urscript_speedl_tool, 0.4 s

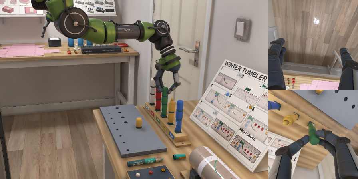R 137 377 1085, -7 100 7, -79 -10 60, 13, tips 0 -16 144, 12 14 146, -12 15 146. L -519 280 1857, 0 100 0, -93 0 -36, 126, tips 0 75 145, 12 -74 147, -12 -74 147. Base. Camera 519, 1 33 94, 100 -2 0

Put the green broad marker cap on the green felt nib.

speedl(in_tool([0.000, -0.001, 0.010, 0.00, 0.00, 0.00]), a=5) # right
rq_move(255) # right
set_thumb([0.000, 0.000, 0.000]) # right
set_index([0.000, 0.000, 0.000]) # right
set_middle([0.000, 0.000, 0.000]) # right
speedl(in_tool([0.000, 0.000, 0.000, 0.00, 0.00, 0.00]), a=5) # left
rq_move(0) # left
set_thumb([0.000, 0.000, 0.000]) # left
set_index([0.000, 0.000, 0.000]) # left
set_middle([0.000, 0.000, 0.000]) # left
set_base([0.000, 0.000, 0.000])
